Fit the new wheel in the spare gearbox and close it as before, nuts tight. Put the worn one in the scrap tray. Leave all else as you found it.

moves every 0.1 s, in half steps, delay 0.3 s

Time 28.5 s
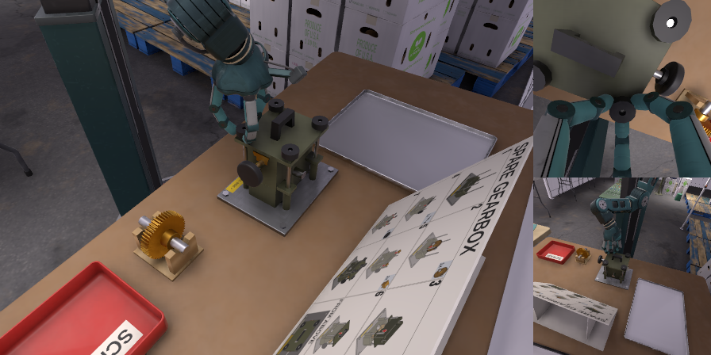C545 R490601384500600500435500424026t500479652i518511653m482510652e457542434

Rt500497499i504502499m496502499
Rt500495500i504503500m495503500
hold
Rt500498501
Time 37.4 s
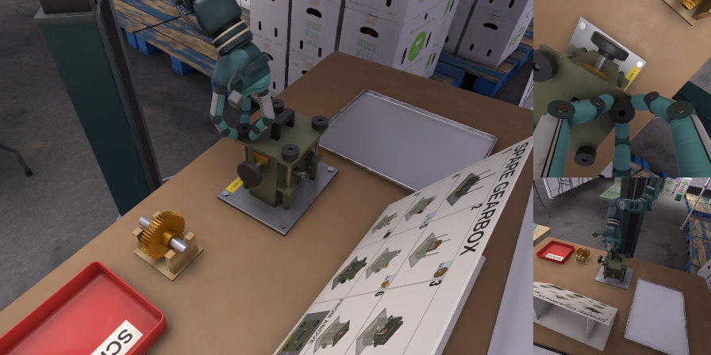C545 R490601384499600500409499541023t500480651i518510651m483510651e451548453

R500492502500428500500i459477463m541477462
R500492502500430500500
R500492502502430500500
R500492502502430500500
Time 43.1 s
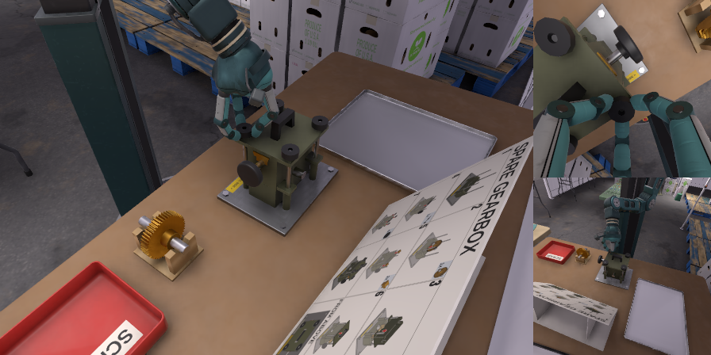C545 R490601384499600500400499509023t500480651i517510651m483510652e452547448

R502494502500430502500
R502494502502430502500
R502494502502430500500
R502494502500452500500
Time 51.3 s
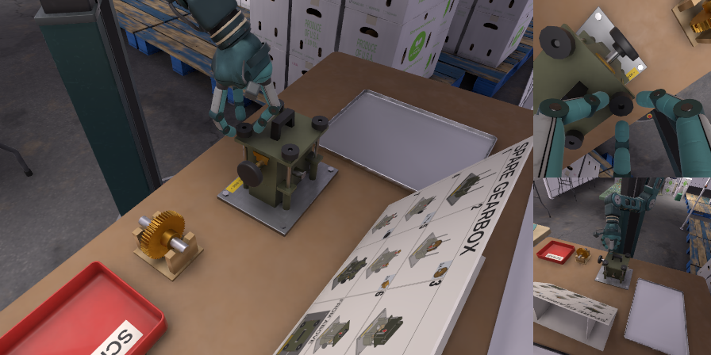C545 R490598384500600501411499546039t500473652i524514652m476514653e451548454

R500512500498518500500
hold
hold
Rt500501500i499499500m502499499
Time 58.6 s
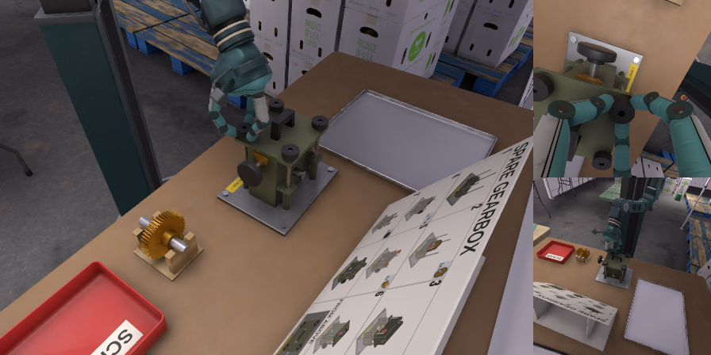C545 R490601384500600500427500568024t500480652i517510652m482510652e450549457

R500490504500428498500i463479468
R500490504500428498500
R498490504500428500500
R498490504502428500500i462478467m539477466
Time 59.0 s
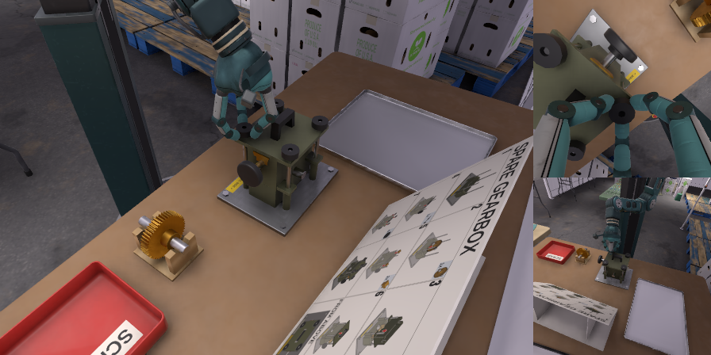C545 R490601384500600500403500523023t500481651i517510651m482510652e451548451

R498490504502428500500t500532479
R498490504500428498500
R498490502500428498500
R498492502502428500500
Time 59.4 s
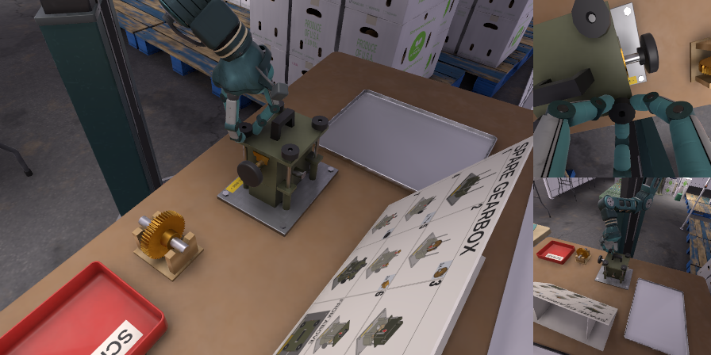C545 R490601384499600500405499469023t500481651i517510651m482510652e454545442

R498492502502440500500
R498490502500468500500
hold
hold
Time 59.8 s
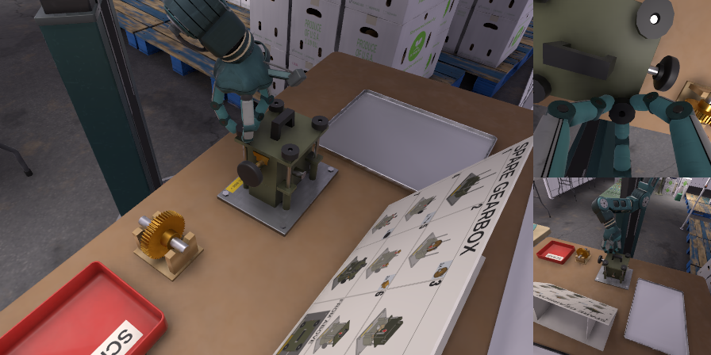C545 R490601384500600500432500427023t500481651i517510651m482510652e457542434

hold
R500492500
R500490500500502500500
hold
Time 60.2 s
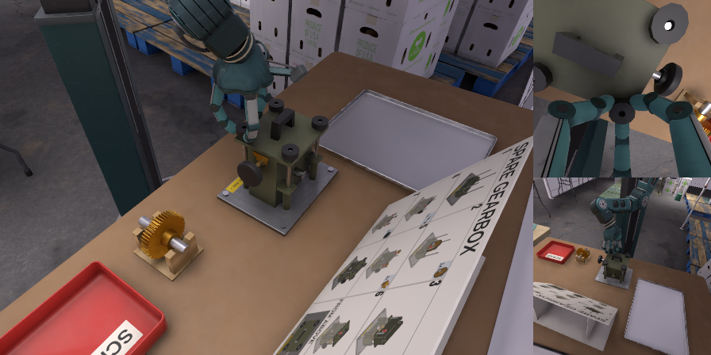C545 R490601384500600500435500424023t500481651i517510651m482510652e457542434

R500488500500502500500
R500486500500504500500
hold
hold
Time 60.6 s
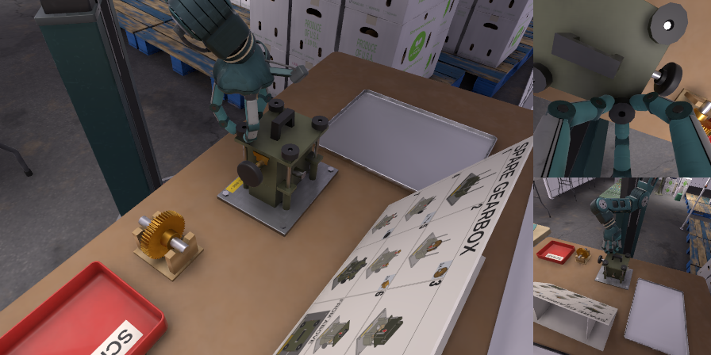C545 R490601384499600500434500425023t500481651i517510651m482510652e457542434

Rt500525486i470483478m531482478
Rt500509496i489493494m512493494
Rt500499500i501500500m500500501
Rt500499500m499500500
Rt500498500i502501500m500500499
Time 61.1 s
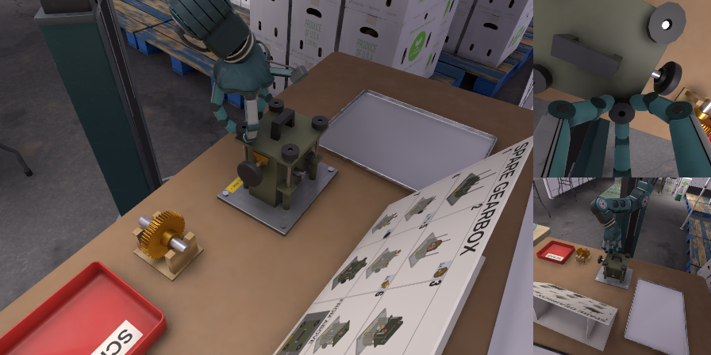C545 R490601384499600500433500426024t500480651i517510652m481511652e457542434

Rt500498500i502501500m500500499
Rt500496500i504502500m498501499
Rm498501499
Rt500499500i502501500
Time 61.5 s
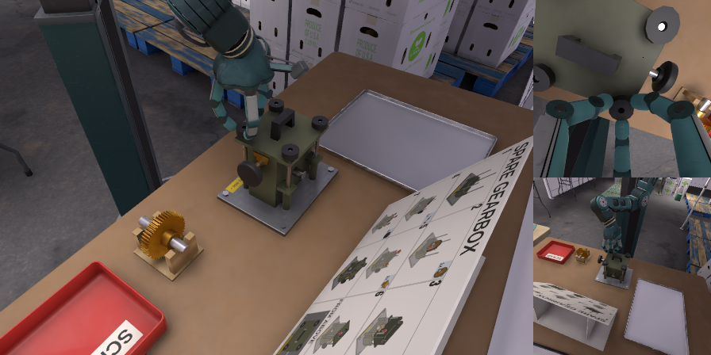C545 R491599384500600500433500426029t500478652i519511652m479512653e457542433

Rt500499500i502501500
R498500502500502500500t500499500i502501500m499501500
R498498502500516500500t500498500
R498498502500534500500
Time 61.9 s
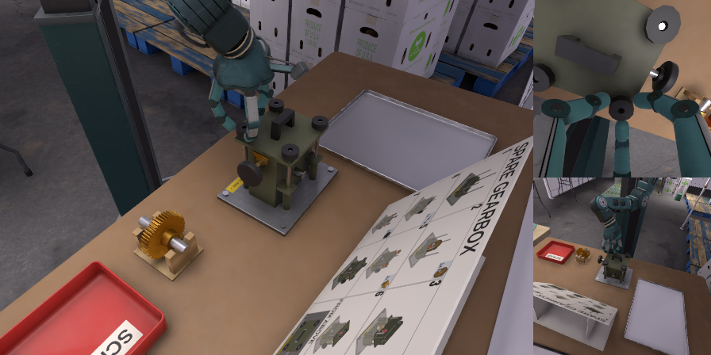C545 R491599384500600500433500426034t500475652i522513652m477513652e457542434

R498500500500560500500
R498500500500582500500t500499501
R498500502500592500500i501500501
R500500502498596500500
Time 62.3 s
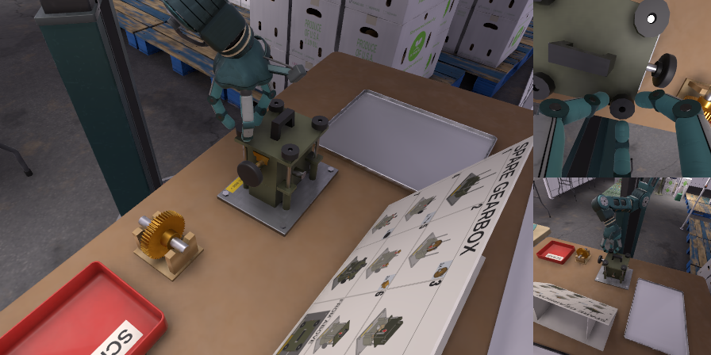C545 R490599384499600500416500446038t500473652i523513652m476514652e455544438

R502498500498596500500
R500498500498594498500
R500500502498594500500
R500502502500590500500
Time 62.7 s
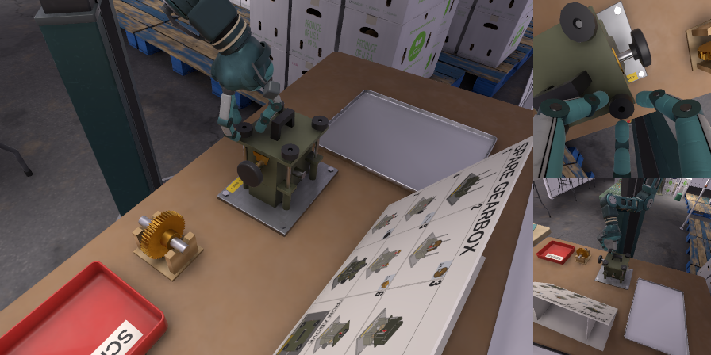C545 R490599384499600501401499516039t500472653i524514653m476514652e452547449

R502508502500570498500
R502514500498546500500
R500510502498522500500
R500504502
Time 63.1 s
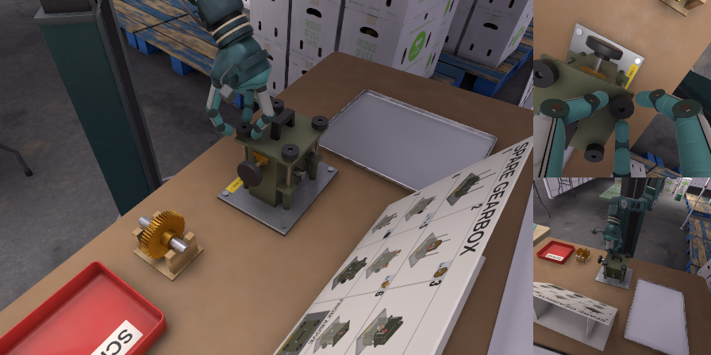C545 R490599384501600500431500572039t500472653i524514653m476514652e451548457

R500500500
hold
Rt500504500i497498500m501499501
Rt500506500i495497500m506496501
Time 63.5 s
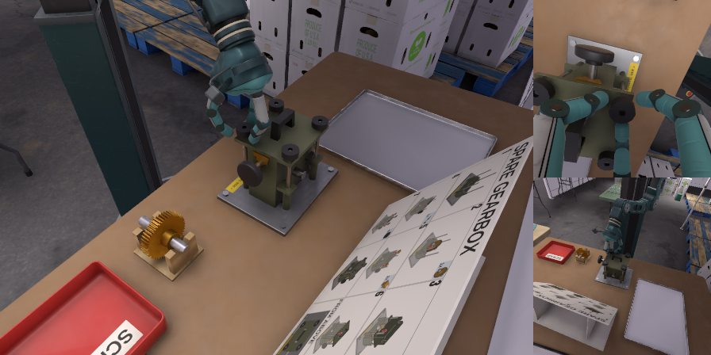C545 R490601384500600500438501578039t500472653i524514653m476514652e450549458

Rt500506500i495497500m504498501
Rt500506500i495497500m505497500
Rt500508497i490494496m509495496
Rt500519491i476486486m524486486
R500500500500498500500t500524486i471483479m529483479
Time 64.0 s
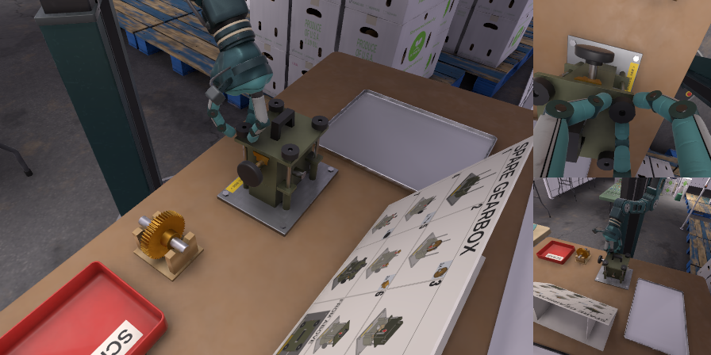C545 R490601384500600500438501578029t500478653i520512653m480512653e450549458

R500496500500484500500t500520489i474485483m525485483
R500490500500468500500t500518490i477487486m522487486
R500490500500450500500t500520489i476486484m524486485
R500490500500438500500t500524487i472484481m528484481
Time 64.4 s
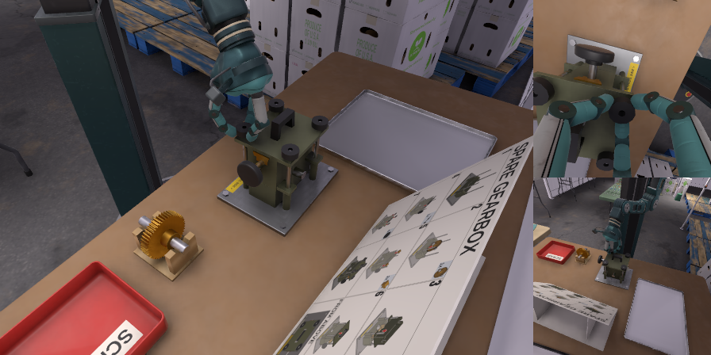C545 R490601384500600500434500575024t500480652i518510652m483510652e450549458

R500490500500432500500t500527484i468481476m532482477
R500490500500430500500t500529482i466480473m533481474
R502490500500430500500t500528483i466480474
R502490500500430500500i467480474m533481475
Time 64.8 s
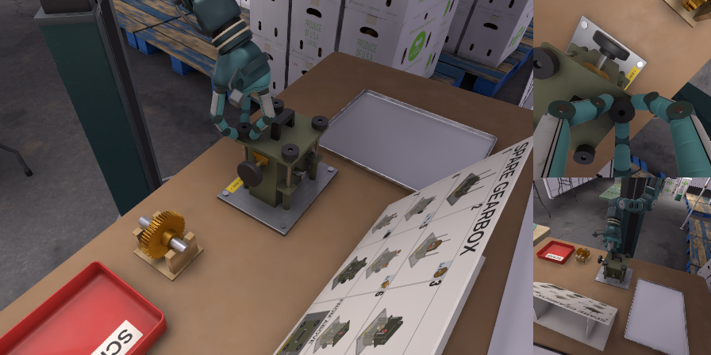C545 R490601384500600500408500540024t500480652i518510652m483510652e451548453

R500490500500430498500
R500490502500430498500t500529483i466480473m533480474
R500490502500430500500
R500490502502430500500
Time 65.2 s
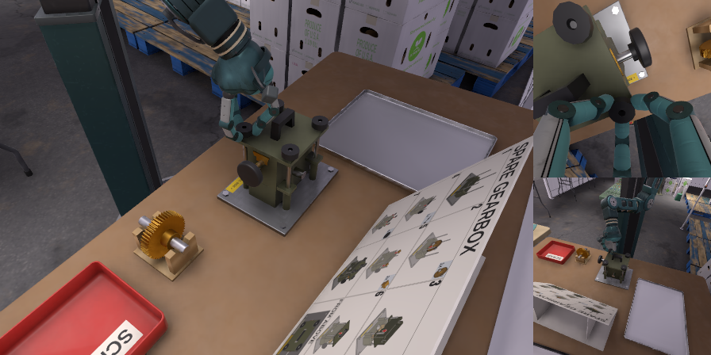C545 R490601384500600500401500487023t500480652i518510652m483510652e453546445

R500490502502430500500
R500490502500436500500
R500490502500460500500
hold
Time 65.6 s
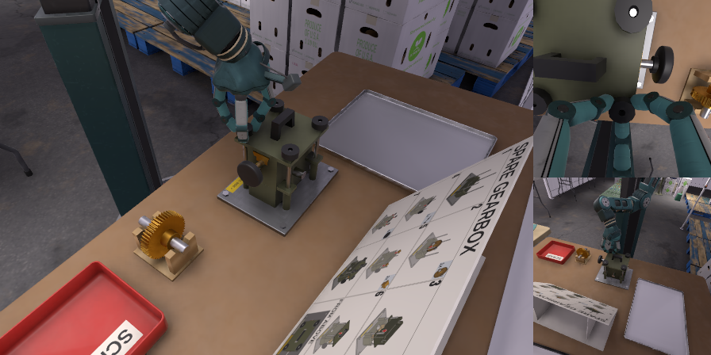C545 R490601384500600500422501438023t500480652i518510652m483510652e456543437

hold
Rt500522488i474484482m526485483
Rt500508497i490494496m510494496
Rt500499500i501500500m499500500
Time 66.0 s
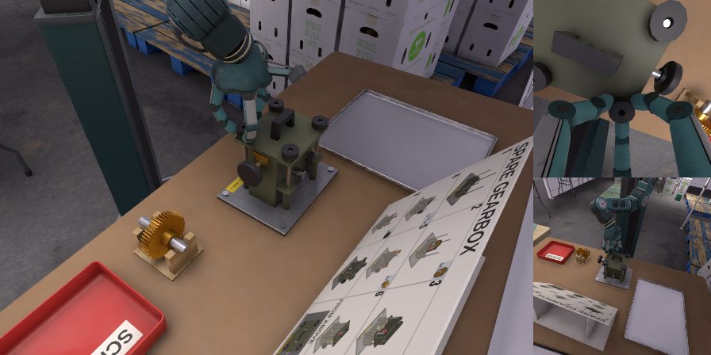C545 R490601384500600500434501425023t500480652i518510652m483510652e457542434

Rt500499500
Rt500498499i501501499m499500499
R498500504500500502500t500498499i501501499m499500499
Rt500495499i504502499m497502499
Rt500496501i504502500m496503500
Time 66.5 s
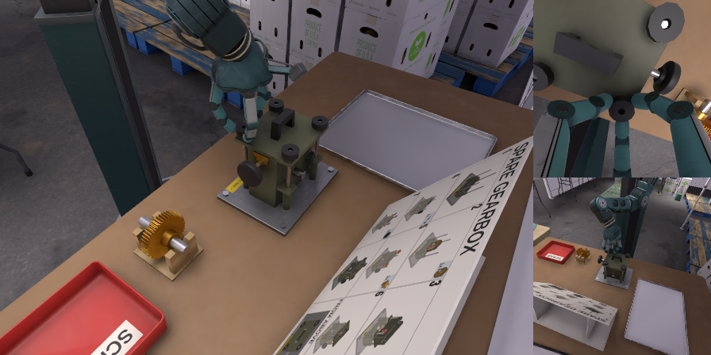C545 R490599384501600500434501425029t500478652i520511653m480511653e457542434

Rt500497501i504502500
Ri502501501
R500500500500502500500
R500496500500516500500
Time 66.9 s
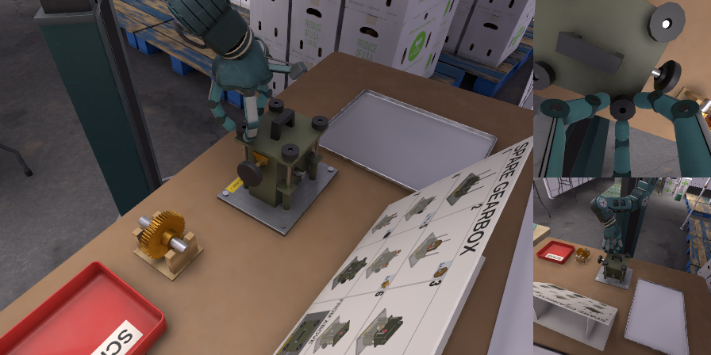C545 R490600384500600500434500425037t500473652i523513652m477513652e457542434

R500492500500534500500
R498496498500560500500
R500498500500584500500
R500500502500594500500
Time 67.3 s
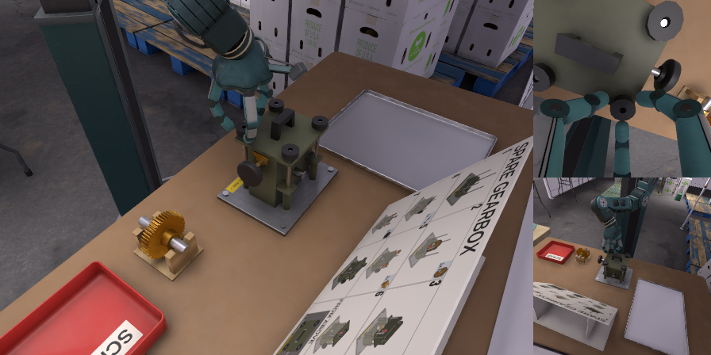C545 R490599384500600500427500431039t500473652i525514653m476514652e456543436

R500500500498596500500
R500500500498596500500
R500500502498596500500
R500500502498594500500
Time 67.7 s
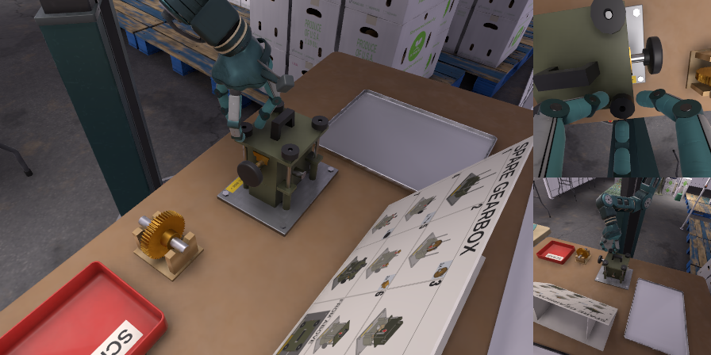C545 R490599384500600501401500488039t500473652i525514653m476514652e453546446

R500500500498590500500
R502506500500570498500
R502512502500546498500
R500510502500522500500
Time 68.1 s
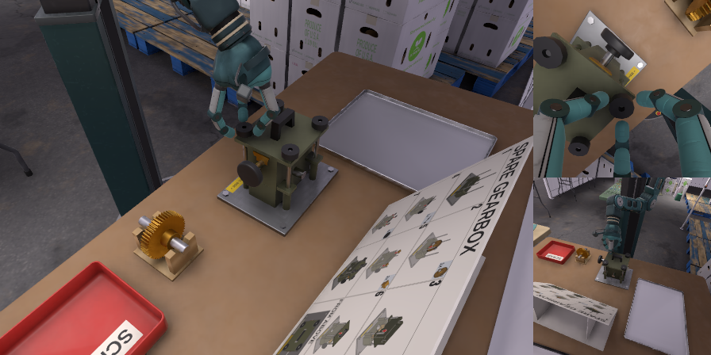C545 R490599384500600500418499557039t500473652i525514653m476514652e451548456

R500504500
hold
hold
Rt500503500i497498500m502499500
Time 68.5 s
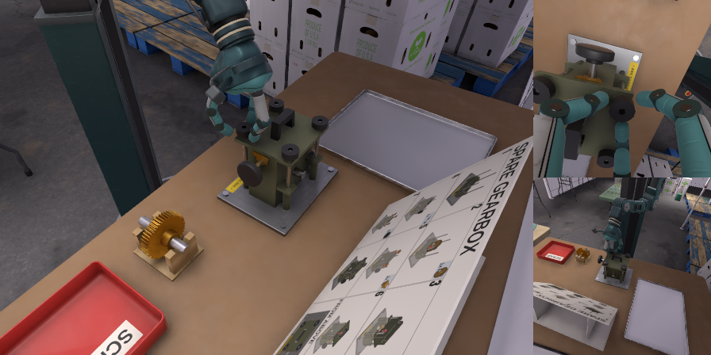C545 R490600384501600500438500578039t500473652i525514653m476514652e450549457

Rt500505500i495497500m504498500
Rt500505500
Rt500505500i495497500m504498500
Rt500505500i495497500m504498500
Rt500501500i499499499m504498500
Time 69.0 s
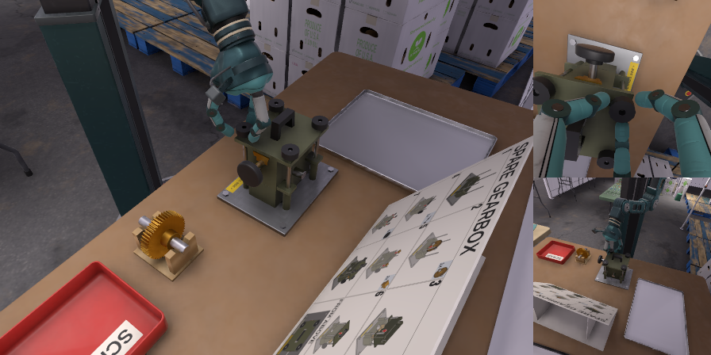C545 R490601384501600500437500578033t500476652i522512653m478513652e450549457

Rt500508497i490494495m509495496
R500496500500486500500t500522488i473484482m526485484
R500494500500468500500t500532480i461478469m537479470
R498492500500450500500t500530482i464479472m534480474
R498492500500438500500t500528483i466480474m532482476
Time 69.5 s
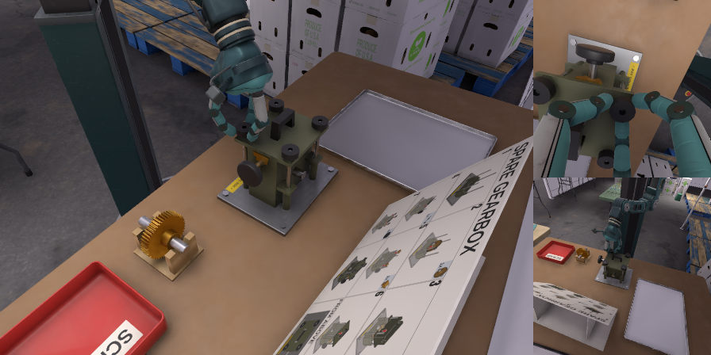C545 R490600384500600500436500577026t500479653i519511653m481511652e450549457

R498492500498432500500t500527484i467481475m531482477
R498492498500428500500t500526485i468481476m530483478
R498492498500430500500
R498492498500430498500
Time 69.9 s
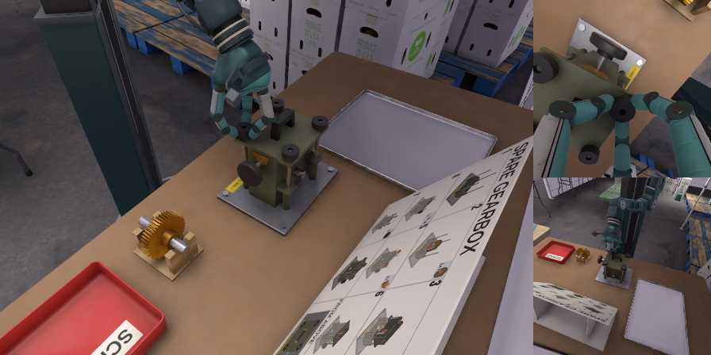C545 R490600384500600500411499546024t500480652i518510652m482510652e451548453

R498494498500430498500
R498494498500430500500
R500494498500430500500
R500494498500430500500
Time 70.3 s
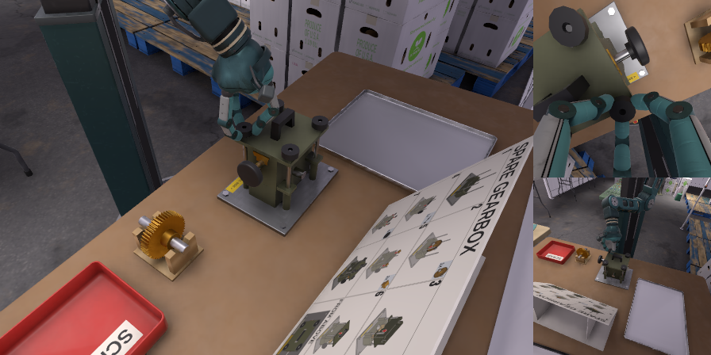C545 R490600384500600500400500494024t500480652i518510652m482510652e453546445

R500494498500430500500
R500494498502436502500
R500492500502460502500
R500494500500486500500
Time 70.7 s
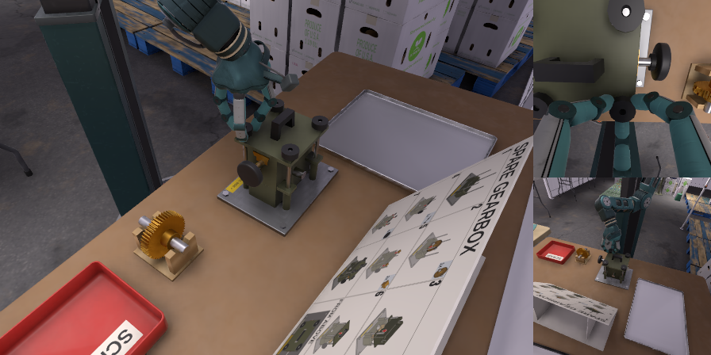C545 R490600384501600500417500444024t500480652i518510652m482510652e455543437

R502494500
hold
Rt500520490i475485484m523486485
Rt500507497i491494496m509495496
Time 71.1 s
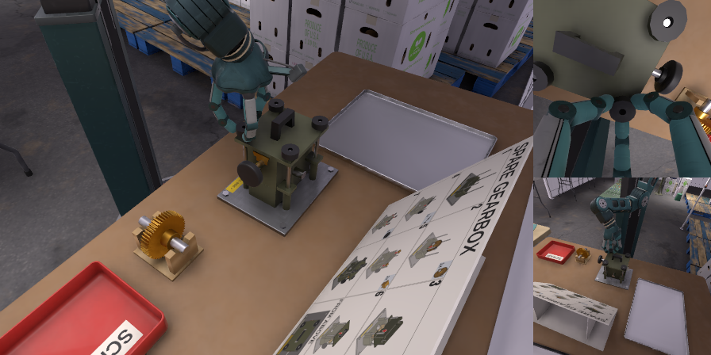C545 R490600384500600500434500425024t500480652i518510652m482510652e457542434

Rt500499500i501500500m499500500
R500494500t500499500
Rt500498500i501501500m499500500
Rt500498499i502501499m499500499
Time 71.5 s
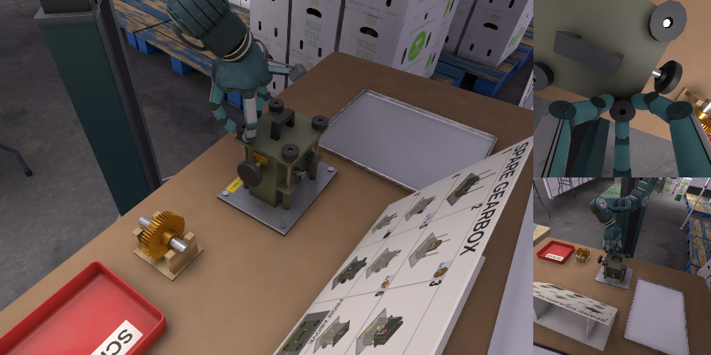C545 R490600384500600500433500425026t500479652i519511653m481511652e457542434

Rt500495499i505503499m497502499
Rt500495500m496502500
Ri503502500
hold
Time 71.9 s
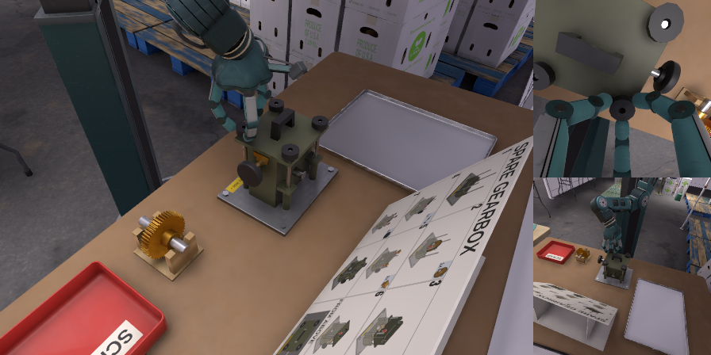C545 R490599384500600500433500425032t500476652i521512652m479512652e457542434

R500500502500502500500
R500496502500514500500
R500492500500534502500
R500494500500562502500
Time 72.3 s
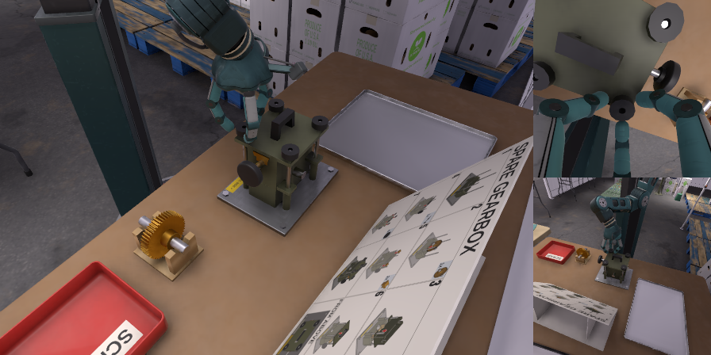C545 R490600384500600500433500426039t500472652i524514652m476514652e457542434

R500498500500584500500
R498502502500594498500
R498500502498594500500
R498500502498596500500
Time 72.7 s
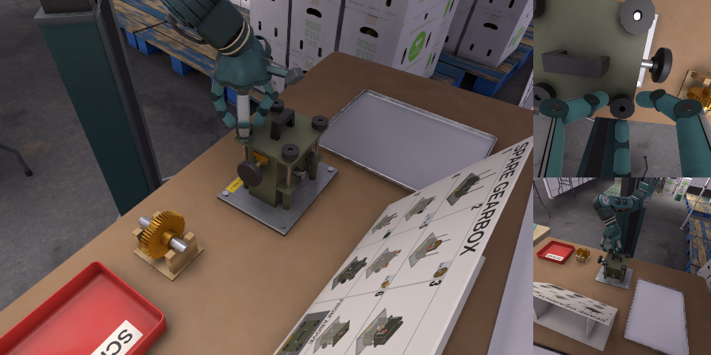C545 R490598384499600501408500461039t500472652i524514652m476514652e454545440

R500500500498596500500
R502500500500594500500
R502502502500590500500
R500508502498570500500
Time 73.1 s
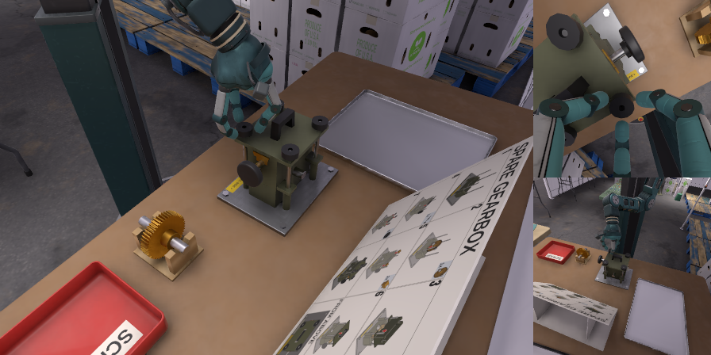C545 R490599384500600500406500533039t500472652i524514652m476514653e451548452

R500512500498546500500
R500508500498522500500
hold
R502500500500500500500
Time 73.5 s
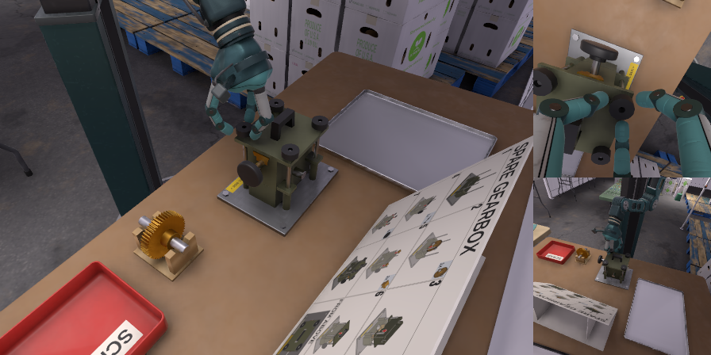C545 R490600384500600500436500576039t500472652i524514652m476514653e450549457

hold
R500500500t500502500i498499500m502499500
Rt500505500i494496500m504497500
Ri492495500
